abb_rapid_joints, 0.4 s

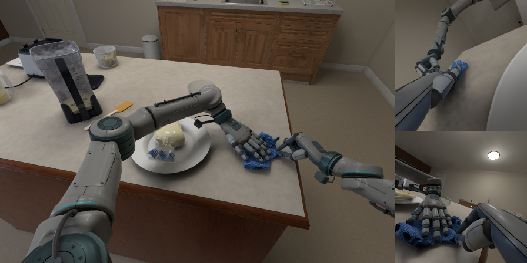R joints 103 24 56 80 -139 21 76, 628 100 933, 3 67 -75, 64 56 53, 0, tips 12 40 123, 18 50 119, 7 33 71, -8 29 64, -17 31 57. L joints 82 50 90 65 -13 -92 -62, 580 210 875, -2 -24 -97, 8 97 -24, 27, tips 56 -104 74, 27 -141 91, 5 -149 97, -18 -143 91, -39 -121 81. Torso joints 756. Camera 117 50 1419, 59 44 -68, 59 -81 0
T_ROB_R: MoveAbsJ [102.6,24.3,55.8,79.9,-139.4,21.3,75.6], vmax, fine, tool0;
T_ROB_R: g_MoveTo 0.0;
T_ROB_R: Set_thumb [12.4,39.8,123.2];
T_ROB_R: Set_index [17.7,50.3,119.4];
T_ROB_R: Set_middle [6.8,33.3,71.0];
T_ROB_R: Set_ring [-7.6,28.9,64.1];
T_ROB_R: Set_little [-17.1,30.8,56.7];
T_ROB_L: MoveAbsJ [82.1,50.2,90.1,64.6,-12.8,-92.4,-62.3], vmax, fine, tool0;
T_ROB_L: g_MoveTo 26.6;
T_ROB_L: Set_thumb [55.8,-103.7,74.0];
T_ROB_L: Set_index [26.8,-141.3,91.0];
T_ROB_L: Set_middle [4.5,-149.5,96.6];
T_ROB_L: Set_ring [-18.0,-142.7,91.3];
T_ROB_L: Set_little [-39.4,-120.7,80.7];
Set_torso [756.4];

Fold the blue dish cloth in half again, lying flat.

T_ROB_R: MoveAbsJ [102.7,24.0,55.6,79.6,-139.4,21.4,75.8], vmax, fine, tool0;
T_ROB_R: g_MoveTo 0.1;
T_ROB_R: Set_thumb [16.4,50.8,118.2];
T_ROB_R: Set_index [18.7,46.3,117.4];
T_ROB_R: Set_middle [6.8,33.3,75.0];
T_ROB_R: Set_ring [-8.6,28.9,67.1];
T_ROB_R: Set_little [-17.1,30.8,58.7];
T_ROB_L: MoveAbsJ [81.9,50.1,90.0,64.4,-13.0,-92.2,-62.6], vmax, fine, tool0;
T_ROB_L: g_MoveTo 26.1;
T_ROB_L: Set_index [26.8,-140.3,91.0];
T_ROB_L: Set_middle [4.0,-148.8,97.3];
T_ROB_L: Set_ring [-17.0,-141.8,92.2];
T_ROB_L: Set_little [-39.8,-120.4,81.4];
